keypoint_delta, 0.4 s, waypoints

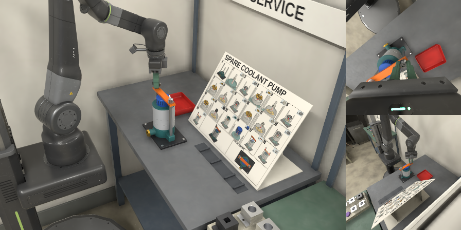R -65 664 1233, 0 100 0, 3 0 100, 16. Base. Camera 873, 0 55 83, 100 0 0

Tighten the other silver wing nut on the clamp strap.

R500499500485501522514501476 B500500500
